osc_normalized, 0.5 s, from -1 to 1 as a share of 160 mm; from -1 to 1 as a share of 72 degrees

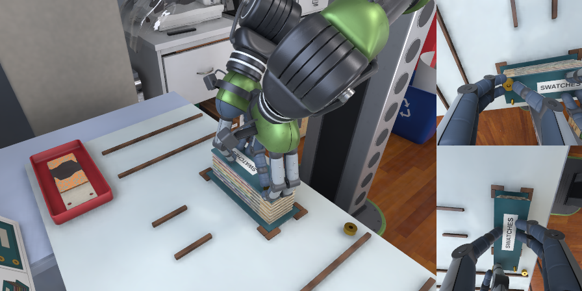R 462 117 98, 0 0 -100, -98 -18 0, 20, tips 0 -19 146, 12 18 147, -12 17 146. L 482 220 98, 2 3 -100, -27 -96 -4, 9, tips 0 13 144, 12 -13 146, -12 -13 146. Base. Camera 749 465 446, -46 -66 -60, -81 59 -3

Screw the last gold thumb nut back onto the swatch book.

[0.002, 0.001, -0.001, 0.000, 0.000, 0.000, 0.68, 0.000, 0.000, 0.000, 0.000, 0.000, 0.000, 0.000, 0.000, 0.000, 0.004, -0.002, 0.000, 0.002, 0.000, 0.001, 0.93, 0.000, -0.014, -0.002, 0.000, 0.006, 0.003, 0.000, 0.015, -0.005, 0.000, 0.000, 0.000]
